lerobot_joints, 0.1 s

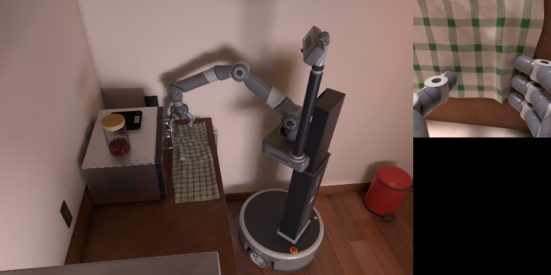R joints -10 52 26 67 -47 83 -33, 674 264 943, -6 -6 -100, 71 70 -8, 78, tips 0 -48 176, 30 53 177, 0 53 178, -30 53 177. Torso joints 755. Camera -479 1373 2166, 50 -58 -64, -77 -64 -1
{"j1.pos": -9.9, "j2.pos": 52.3, "j3.pos": 25.7, "j4.pos": 66.8, "j5.pos": -46.8, "j6.pos": 83.2, "j7.pos": -32.6, "grip.pos": 51, "thumb_x.pos": 0.0, "thumb_y.pos": -47.8, "thumb_z.pos": 175.8, "index_x.pos": 30.3, "index_y.pos": 53.0, "index_z.pos": 177.4, "middle_x.pos": 0.0, "middle_y.pos": 53.3, "middle_z.pos": 177.7, "ring_x.pos": -30.3, "ring_y.pos": 53.2, "ring_z.pos": 177.4, "t1.pos": 754.6}

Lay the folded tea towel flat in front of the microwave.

{"j1.pos": -9.7, "j2.pos": 51.9, "j3.pos": 25.6, "j4.pos": 67.9, "j5.pos": -46.7, "j6.pos": 83.0, "j7.pos": -32.5, "grip.pos": 65, "thumb_x.pos": 0.0, "thumb_y.pos": -60.8, "thumb_z.pos": 175.8, "index_x.pos": 30.3, "index_y.pos": 70.0, "index_z.pos": 176.4, "middle_x.pos": 0.0, "middle_y.pos": 69.3, "middle_z.pos": 176.7, "ring_x.pos": -30.3, "ring_y.pos": 70.2, "ring_z.pos": 176.4, "t1.pos": 754.5}
